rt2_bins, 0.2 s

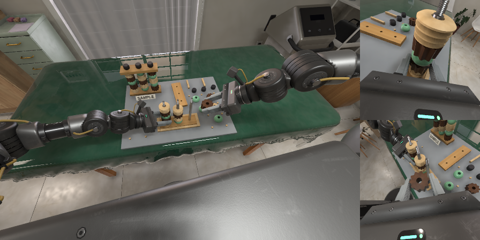R 406 -194 196, 35 68 -64, 89 -46 0, 45. L 471 -39 68, 16 -90 -41, -99 -17 0, 45. Camera 117 -17 596, 52 -13 -84, -24 -97 0

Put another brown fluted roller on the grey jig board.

0 125 123 120 128 128 126 156 128 128 128 128 128 128 175
